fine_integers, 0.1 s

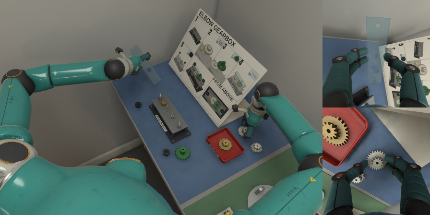R 567 -277 28, 1 2 -100, 99 10 1, 38, tips 0 -28 145, 12 27 146, -12 27 146. L 662 205 141, 82 -5 -58, 42 -63 65, 34, tips 0 25 145, 12 -26 146, -12 -26 146. Base. Camera -32 -160 895, 54 22 -81, 37 -93 -1
56722,-27721,2759,-21006,-23302,-320,3752,0,-2771,14506,1152,2698,14630,-1151,2685,14613,66228,20478,14072,22376,10267,11291,3413,0,2546,14488,1151,-2575,14614,-1152,-2579,14619,0,0,0

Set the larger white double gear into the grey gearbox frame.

56733,-27701,2790,-21010,-23303,-330,2978,0,-2071,14506,1151,1898,14630,-1151,1985,14613,66209,20499,14109,22373,10266,11290,1916,0,539,13784,1151,-943,14114,-1151,-941,14115,3,-2,0
